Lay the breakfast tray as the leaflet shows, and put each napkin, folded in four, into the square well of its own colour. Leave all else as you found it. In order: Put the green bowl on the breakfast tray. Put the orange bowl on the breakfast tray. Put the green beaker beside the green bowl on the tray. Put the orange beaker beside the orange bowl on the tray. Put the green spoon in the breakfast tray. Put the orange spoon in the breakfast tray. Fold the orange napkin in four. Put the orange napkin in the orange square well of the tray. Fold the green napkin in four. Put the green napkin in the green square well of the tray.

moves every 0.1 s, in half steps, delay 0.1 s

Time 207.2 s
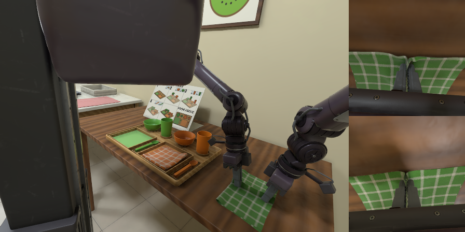C519 R580601357483597517432501426003e578483290 L565601372519597484567499574003e512497436

R499480498 L498478500
R498482500 L496482499
R500484500 L497486497
R498488500 L498488500
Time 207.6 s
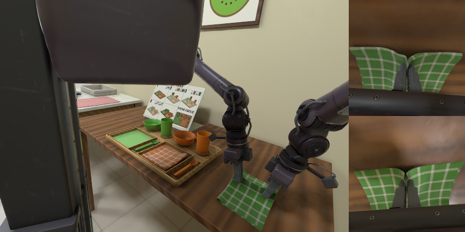C519 R580597357483597517432501426003e578481289 L565597372519597484567500574003e512495437

R498492500 L498490500e506490499
hold
hold
hold
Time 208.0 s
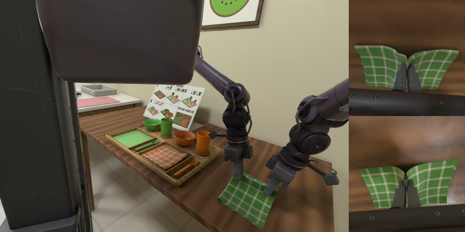C519 R580596357483597517432501426003e578480289 L565596372519597484567499574003e512494438

hold
R499492498 L498492500
R499484498 L498484500
R499476498 L498476500
R499470498 L498470501
